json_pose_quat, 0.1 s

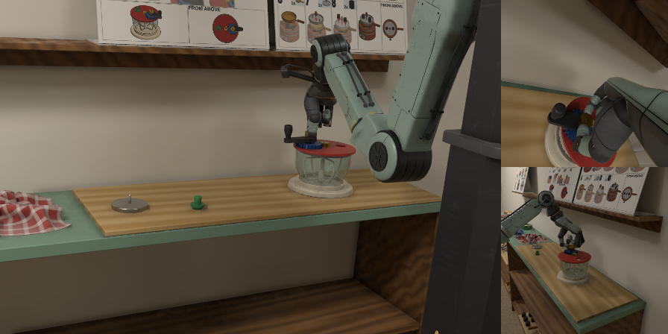R 591 -55 970, 0 0 -100, 86 -51 0, 10, tips 22 35 129, 24 76 130, 8 52 80, -13 49 72. Camera -775 794 1303, 86 -43 -25, -43 -90 7
{"arm": {"position": [0.591, -0.055, 0.970], "rotation": [0.002, -0.869, -0.495, 0.001], "gripper": 0.010, "thumb": [0.022, 0.035, 0.129], "index": [0.024, 0.076, 0.130], "middle": [0.008, 0.052, 0.080], "ring": [-0.013, 0.049, 0.072]}}

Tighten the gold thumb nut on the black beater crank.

{"arm": {"position": [0.590, -0.055, 0.970], "rotation": [-0.002, -0.940, -0.340, 0.002], "gripper": 0.000, "thumb": [0.022, 0.040, 0.126], "index": [0.025, 0.068, 0.127], "middle": [0.008, 0.052, 0.077], "ring": [-0.013, 0.049, 0.069]}}
